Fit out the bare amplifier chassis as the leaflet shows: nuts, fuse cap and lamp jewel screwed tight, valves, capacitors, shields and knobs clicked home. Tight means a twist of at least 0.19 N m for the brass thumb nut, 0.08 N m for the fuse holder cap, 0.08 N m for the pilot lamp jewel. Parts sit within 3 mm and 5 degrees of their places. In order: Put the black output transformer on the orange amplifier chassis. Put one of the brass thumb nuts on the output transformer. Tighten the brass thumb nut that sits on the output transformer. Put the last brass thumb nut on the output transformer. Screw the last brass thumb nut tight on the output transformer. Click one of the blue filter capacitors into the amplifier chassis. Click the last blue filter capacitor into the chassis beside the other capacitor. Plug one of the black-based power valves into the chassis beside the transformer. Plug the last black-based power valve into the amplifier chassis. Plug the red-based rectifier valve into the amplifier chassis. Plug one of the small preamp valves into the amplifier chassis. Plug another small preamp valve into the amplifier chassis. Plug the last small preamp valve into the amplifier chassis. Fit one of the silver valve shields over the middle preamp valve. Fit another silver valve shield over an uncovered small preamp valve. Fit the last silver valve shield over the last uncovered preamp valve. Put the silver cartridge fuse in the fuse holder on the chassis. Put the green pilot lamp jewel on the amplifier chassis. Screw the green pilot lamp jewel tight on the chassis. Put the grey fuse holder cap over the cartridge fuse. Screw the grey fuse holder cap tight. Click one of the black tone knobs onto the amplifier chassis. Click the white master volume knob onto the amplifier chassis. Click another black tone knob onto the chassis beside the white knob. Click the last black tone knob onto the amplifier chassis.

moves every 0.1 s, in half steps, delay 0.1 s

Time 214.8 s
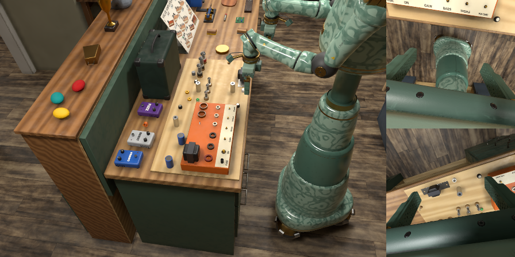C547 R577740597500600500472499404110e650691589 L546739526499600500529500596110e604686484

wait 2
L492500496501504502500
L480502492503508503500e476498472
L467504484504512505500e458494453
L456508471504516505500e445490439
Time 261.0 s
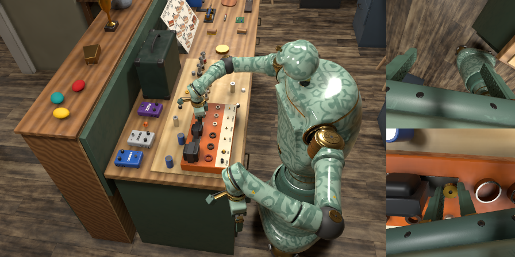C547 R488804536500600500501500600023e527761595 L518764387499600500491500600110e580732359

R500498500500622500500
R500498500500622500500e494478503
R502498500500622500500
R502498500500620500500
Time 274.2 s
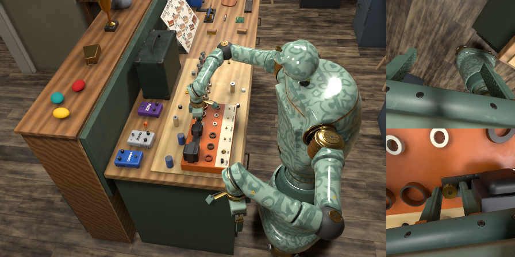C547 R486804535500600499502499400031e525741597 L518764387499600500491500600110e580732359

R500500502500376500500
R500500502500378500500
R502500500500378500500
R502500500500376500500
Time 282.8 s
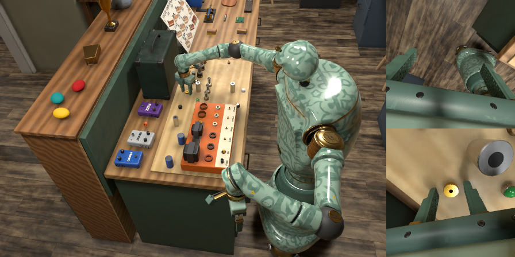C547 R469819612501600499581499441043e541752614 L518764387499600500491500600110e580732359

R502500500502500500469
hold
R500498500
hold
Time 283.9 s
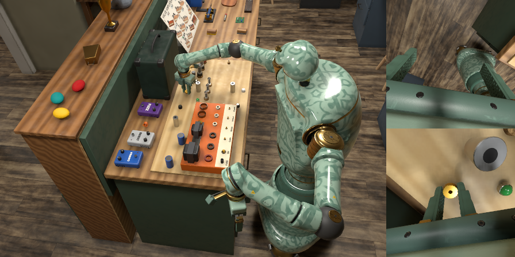C547 R470816609500600499584499446024e541751614 L518764387499600500491500600110e580732359

R512442396500434500500
R513448380500424500500e484482491
R512448374500422498500
R513450376500422498500
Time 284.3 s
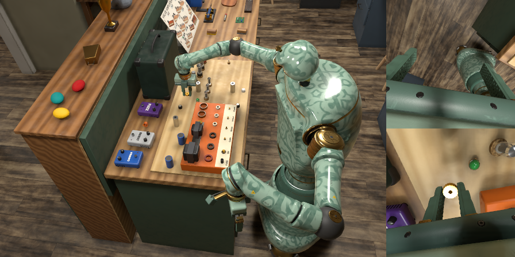C547 R472804588500600500599500490024e541747614 L518764387499600500491500600110e580732359

R513452378500422498500
R513454380500422498500
R512454380500420500500
R512456380498422500500
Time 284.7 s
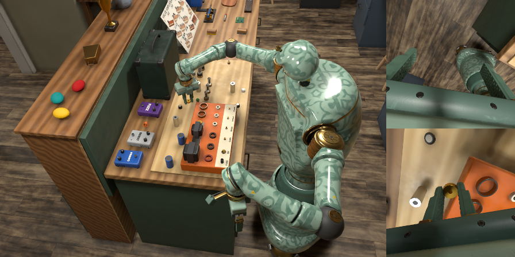C547 R475794563501600501589499546024e533745608 L518764387499600500491500600110e580732359

R515454378498422498500
R517454375500420498500
R519454375500420500500
R516458373500422500500
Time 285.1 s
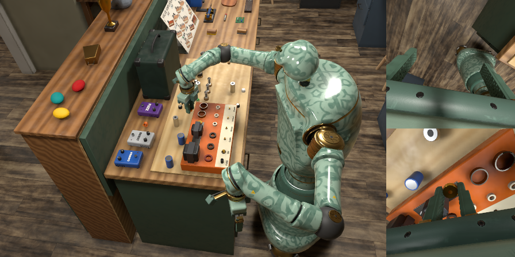C547 R478785537501600501549499587024e523742595 L518764387499600500491500600110e580732359

R512466374498422500500
R512492374498422500500
R513526386498428500500
R509562423500450500500
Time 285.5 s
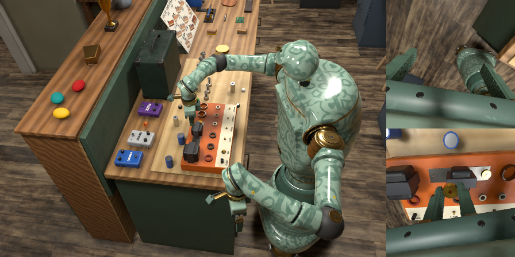C547 R481781511501600501493499600024e515741575 L518764387499600500491500600110e580732359

R504582463500474500500
R500578490
R500562500498498502500
R500538502
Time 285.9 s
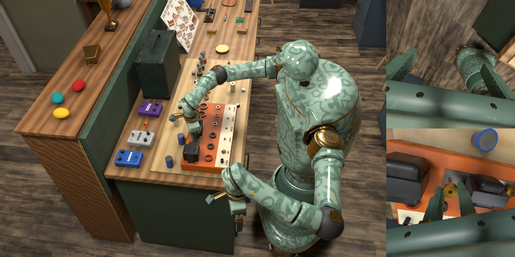C547 R481796503501600501475499597024e514753565 L518764387499600500491500600110e580732359

R500518500
R500506500
hold
R502500502
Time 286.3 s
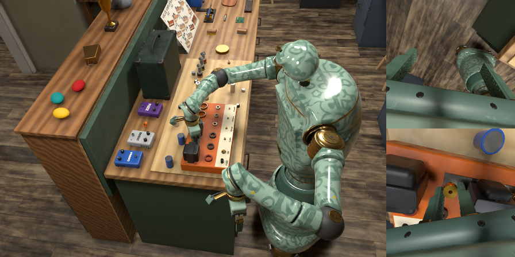C547 R481800503500600501475499597024e515757565 L518764387499600500491500600110e580732359

hold
hold
R502504500
R502510498
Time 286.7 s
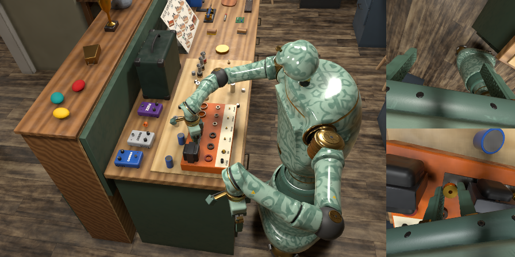C547 R481800503500600501475499597024e515757565 L518764387499600500491500600110e580732359

R502510498
R502506500500494500500
R502502502500462500500
R502502502500428500500
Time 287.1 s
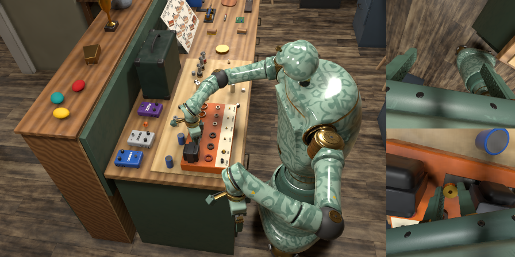C547 R482802503500600501471499596024e515758565 L518764387499600500491500600110e580732359

R500502502500410500500e508530490
R496500503500408500500
R498500498500408500500
R499500496500406500500
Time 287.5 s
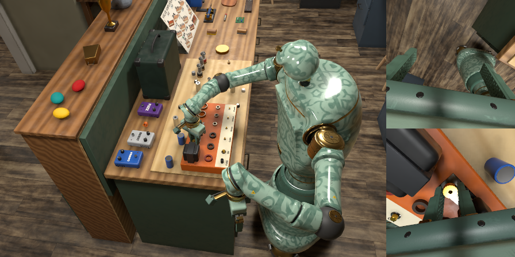C547 R481802504500600501419499559024e516763563 L518764387499600500491500600110e580732359

R500500498500406500500
R500500500498412500500
R500504500498444502500
R500508500
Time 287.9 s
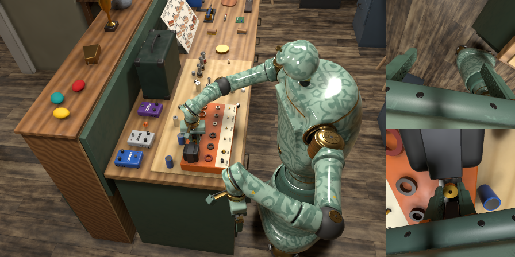C547 R480802503499600501400499498024e518767561 L518764387499600500491500600110e580732359

R502510498500498500500
R500508498
R500504498500500500500
hold
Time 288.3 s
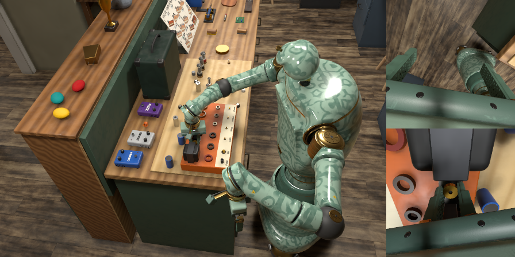C547 R480804503499600501400499495023e518769560 L518764387499600500491500600110e580732359

hold
R500504498500548500500e498500502
R500504498500596500500
R500504500500618500500
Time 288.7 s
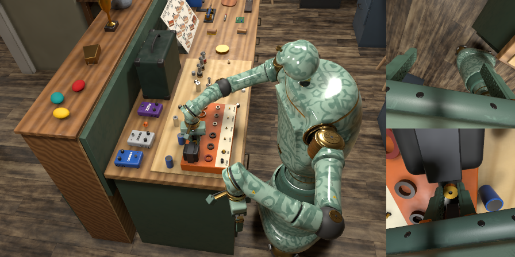C547 R480804503500600501401500517023e518769560 L518764387499600500491500600110e580732359

R500504500500620502500
R500504500500620502500
R502504500500620500500e495478509
R502504500500620500500
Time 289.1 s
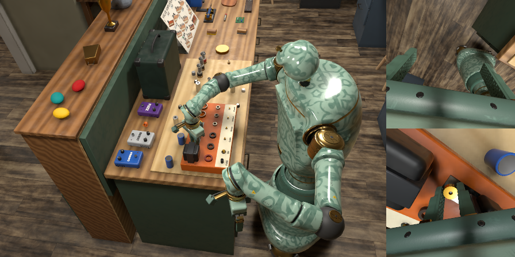C547 R481804503500600501449499586022e516763564 L518764387499600500491500600110e580732359

R502504500500620500500
R502504500500618500500
R502502498500620498500
R502502498500620498500
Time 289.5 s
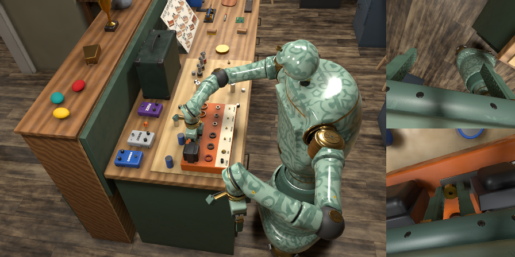C547 R481804503500600501532499595022e515758565 L518764387499600500491500600110e580732359

R500502498500622500500
R500502498500622500500
R499502496500622500500e496482503
R499502496500618500500
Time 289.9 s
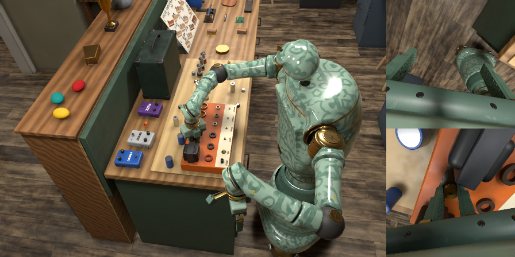C547 R481804502501600500593499537022e514752567 L518764387499600500491500600110e580732359

R499502496498620500500
R497502496498620500500
R497502496500620500500
R498502498500622500500
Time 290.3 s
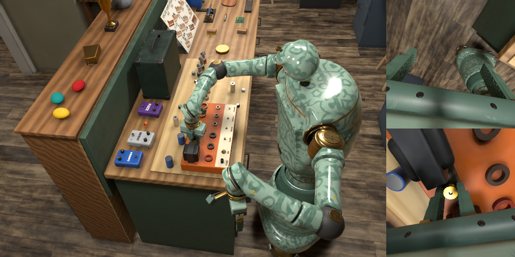C547 R481804502501600499588499453022e513747567 L518764387499600500491500600110e580732359

R498502498498620500500
R496502499498622502500
R496502499500620502500
R496502499500620500500
